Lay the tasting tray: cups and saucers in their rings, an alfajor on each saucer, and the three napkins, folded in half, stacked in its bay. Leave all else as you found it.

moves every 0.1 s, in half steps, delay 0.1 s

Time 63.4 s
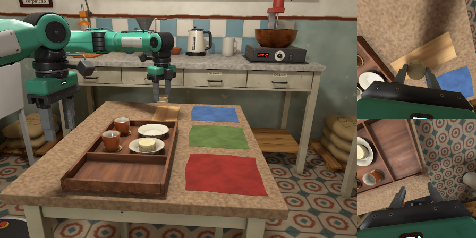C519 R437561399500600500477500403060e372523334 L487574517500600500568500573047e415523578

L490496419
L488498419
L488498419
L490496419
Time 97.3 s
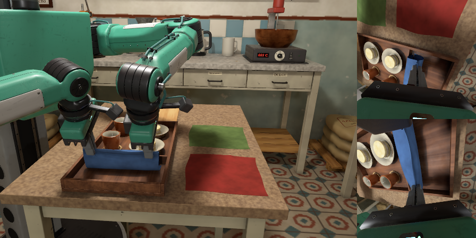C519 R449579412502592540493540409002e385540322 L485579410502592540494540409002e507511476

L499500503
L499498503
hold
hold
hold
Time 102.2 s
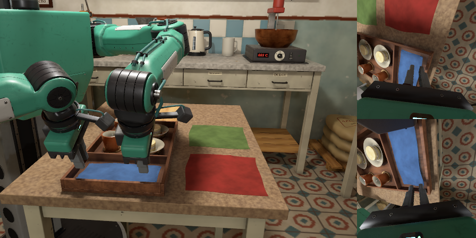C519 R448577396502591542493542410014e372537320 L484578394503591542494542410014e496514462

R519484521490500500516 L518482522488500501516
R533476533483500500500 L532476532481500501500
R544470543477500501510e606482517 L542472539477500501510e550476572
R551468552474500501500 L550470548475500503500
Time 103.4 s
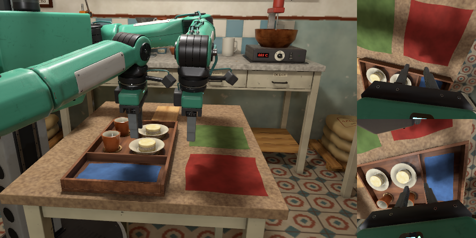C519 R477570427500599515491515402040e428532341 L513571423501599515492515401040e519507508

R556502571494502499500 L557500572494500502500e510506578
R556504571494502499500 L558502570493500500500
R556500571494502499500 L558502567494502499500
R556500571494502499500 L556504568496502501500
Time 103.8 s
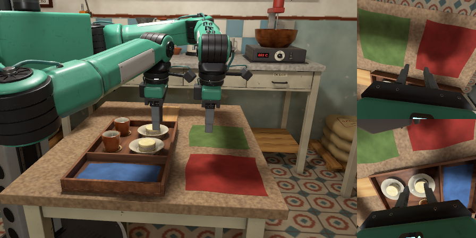C519 R490571442500599510490510401040e444530357 L526571439500600510491510401040e522508526

R556498568494500499500 L556504568496502501500e498508567
R556500568494500499500 L555504569494502499500e495506567
R556502571494502499500 L554500567494500499500e493508563
R556504571493502497500 L554500565493500500500e491510557
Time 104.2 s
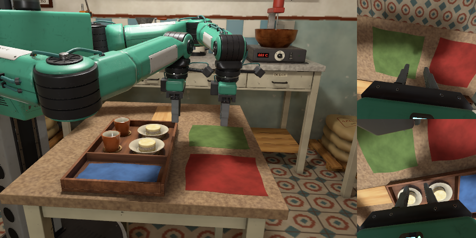C519 R503571457499600506490506401040e455527375 L539572453500600506489506401040e521510542

R557506565493502497500 L555504559493502500500e491510550
R549516556 L549514554
R539528546497500499500 L539528546497500499500
R524542527 L523540530497500499500
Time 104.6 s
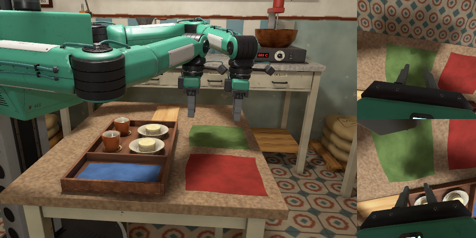C519 R515574472499600501488501401040e462525395 L551574467500600501488501401040e519512553

R511548512 L510546515
R501542502501500497500 L502542503
R497534499 L499536498
R497526499 L498526501
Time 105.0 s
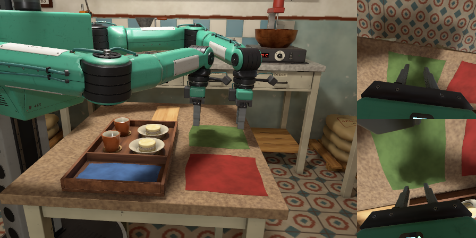C519 R519583476499600500488500401040e463529401 L555584471500600500488500401040e519517556

R498516501 L497516502
R498508501 L497506502
L497500499
R496498498
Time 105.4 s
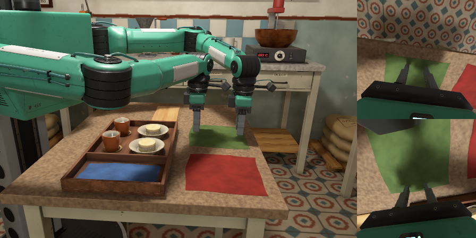C519 R519588476500600500488500401040e463532401 L554588472500600500488500401040e519519556

hold
hold
hold
R496496498
L496496498
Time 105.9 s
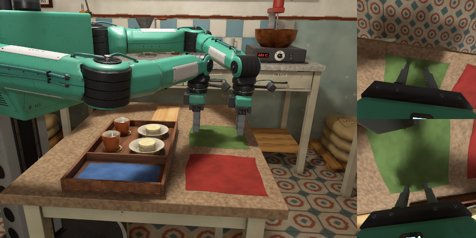C519 R519588476500600500488500401040e463532401 L555588471500600500488500401040e519519556

R498498497
hold
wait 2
R497500499 L499500498
R494504499 L499504498
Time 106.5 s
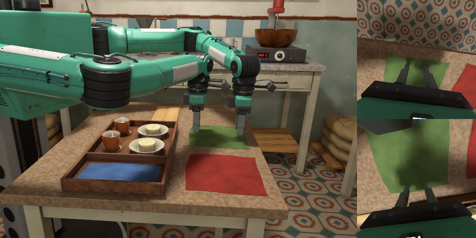C519 R519588476500600500488500401040e463532401 L554588471500600500488500401040e519519556

R494508499 L496508498e501500494
R496512498 L496512498
R498512497 L496512498
R497512495 L496512498
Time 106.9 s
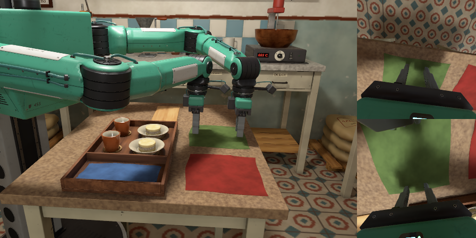C519 R518590476500600500488500401040e463532400 L554590471500600500488500401040e519519556

R498508497 L496508498
R498506497 L497504499
R496504498 L497502499
R496504498 L497502499
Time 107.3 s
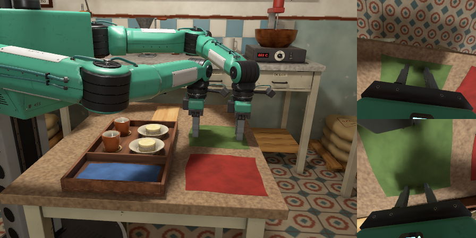C519 R518592475500600500488500401040e463533400 L554592471500600500488500401040e519520555

R499502498
hold
hold
R497500499500500500495 L497502499500500500495
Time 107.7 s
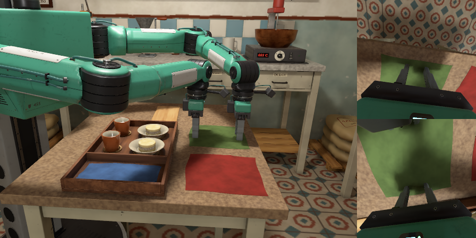C519 R518593475500600500488500401040e463534400 L554593471500600500488500401040e519521555

hold
R497502499
hold
R497502499500500500495 L499504498500500500495
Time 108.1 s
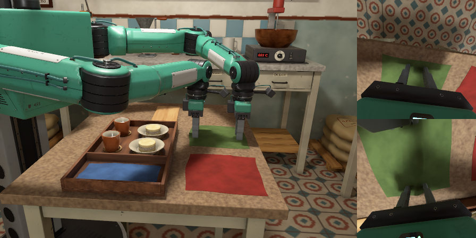C519 R518593475500600500488500401035e463534400 L554593471500600500489500401035e519521555

hold
hold
R499502498500500500495 L497504499500500500495
hold
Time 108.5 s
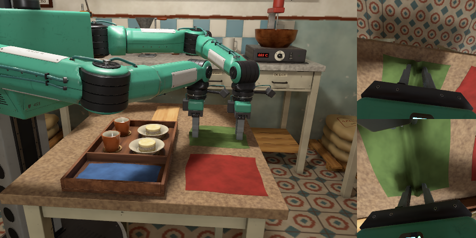C519 R518593475500600500488500401030e463534400 L554593471500600500489500401030e519521555

R497502499500500500495 L497504499500500500495
hold
R497502499500500500495 L497504499500500500495
hold
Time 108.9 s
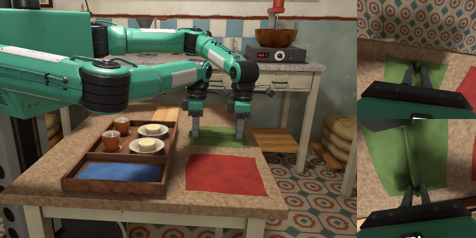C519 R518593475500600500488500401020e463534400 L554593471500600500489500401020e519521555

L497504499500500500497
hold
hold
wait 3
L497504499500502500505
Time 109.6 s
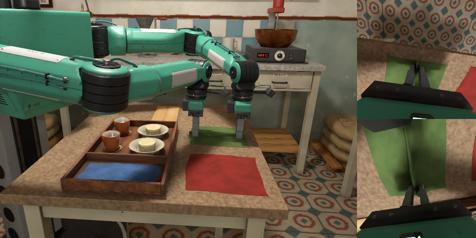C519 R518593475500600500488500401015e463534400 L554593471500600500489500401013e519521555

hold
L498504501500500500497
hold
hold
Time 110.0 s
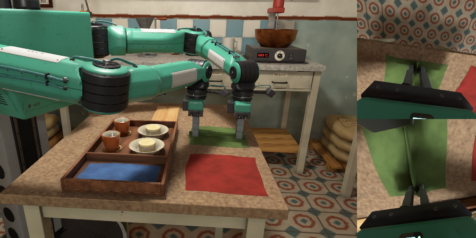C519 R518593475500600500488500401015e463534400 L554593471500600500488500401015e519521555

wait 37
R499502498500500500495 L497504499500500500495
hold
R497502499
hold
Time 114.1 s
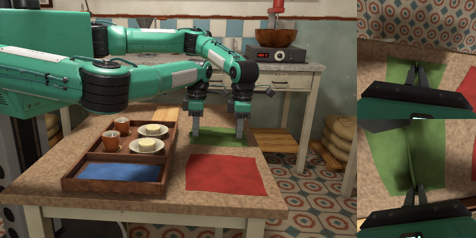C519 R518593475500600500488500401010e463534400 L554593471500600500488500401010e519521555

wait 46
R497502499500500500497 L497504499500500500497
hold
hold
hold
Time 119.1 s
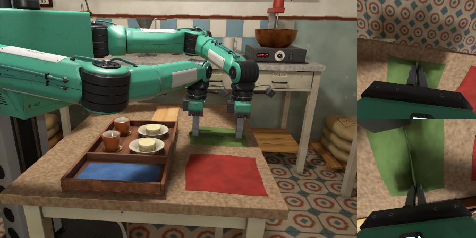C519 R518593475500600500488500401005e463534400 L554593471500600500488500401005e519521555

R497502499500500500495 L497504499500500500495
hold
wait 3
R497494499 L498494501
R497484499 L498484501
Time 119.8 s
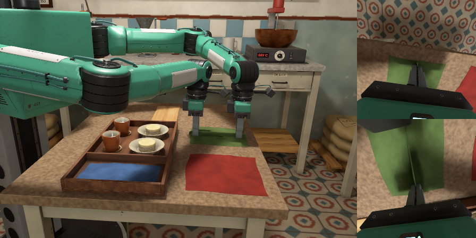C519 R518593475500600500488500401002e463534400 L554593471500600500488500401002e519521555

R499468498 L497468499
R499456498 L497458499
R497448499 L496450501
R496446501 L496448501501500502500e499476498
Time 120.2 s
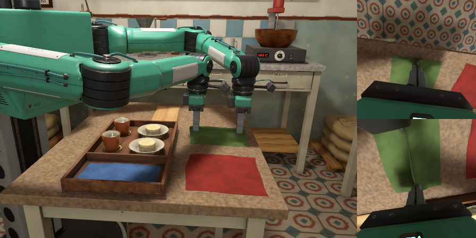C519 R518587475500600500488500401002e463531400 L554587471500600500488500401002e519519556

R496446498 L497446499
R496446498501500502500 L499444498
R498444497 L499444498
R496446498 L497446499
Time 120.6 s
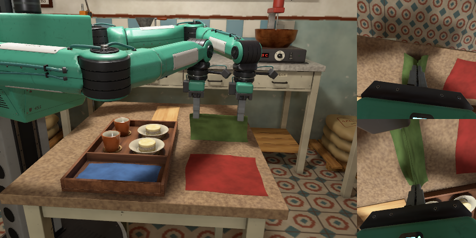C519 R518576475500600500488500401002e463526399 L554576471500600500488500401002e518514557

R497444499 L497444499
R493446497 L495444496e502476492
R483452483 L485448481e503474483
R469462463 L472458463
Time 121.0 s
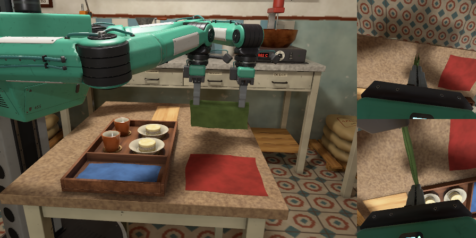C519 R518564475499600500488500401002e463519399 L554564471499600500488500401002e518509557

R458478446500498500500 L460474445
R451488436 L453486435500498500500
R447496434499498503500e475514425 L446498433
R446496433e473516429 L446500435500498500500
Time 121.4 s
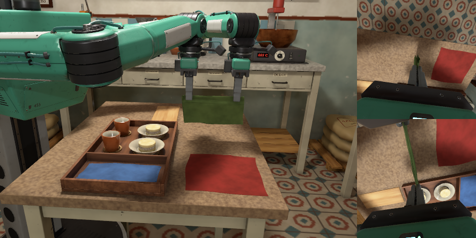C519 R510559464500600500489500401002e460516386 L546558460500600500489500401002e520506549

R447498434 L446500435
R447498434e465492427 L447500434e505498441
R451496432500498500500e459472426 L447498434500498500500e504492442
R451498432e457482430 L447500437e502496440
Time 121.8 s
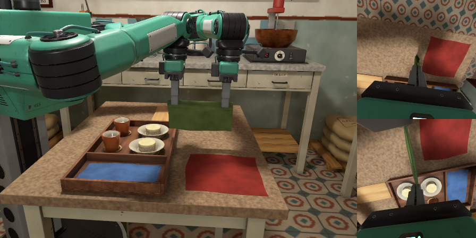C519 R499558450499600500490500401002e453517370 L535559446499600500490500401002e521505538

R450498435 L449502436e501500438
R449498436499498503500 L450500435e499500438
R446498435 L447496437500498500500e497498436
R442498438 L444494439e494496439
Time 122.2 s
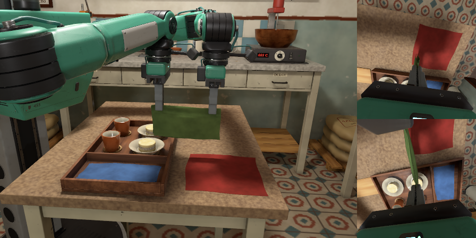C519 R488558435499600500491500400002e443515356 L524559432499600500491500400002e521504525

R437498447 L438496448e493496444
R429500454500498500500 L431498460e493500454
R424500470 L426498473e493498466
R418502483 L419500485498498501500e495496475
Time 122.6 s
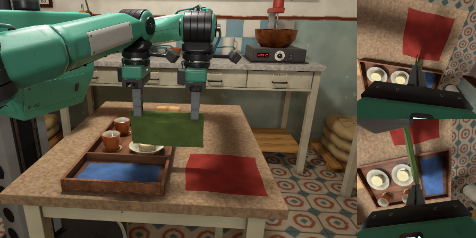C519 R475558423499600500492500400002e431516343 L511559421500600501492501400002e520502513

R419500492 L418500493
R417502496 L417502496
R428508498 L427508497
R443514498 L440514498
